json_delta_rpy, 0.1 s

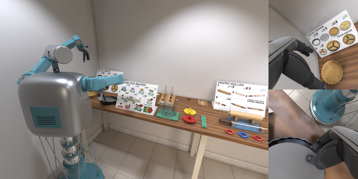R 487 -182 913, 65 -24 -72, -67 25 -70, 0, tips 16 43 122, 21 56 125, 4 56 125. L 530 -21 1353, 0 0 -100, -100 0 0, 96, tips 15 12 123, 21 -106 124, 4 -106 125. Base. Camera -816 -584 1585, 92 5 -38, 5 -100 -1

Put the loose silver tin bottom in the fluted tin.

{}
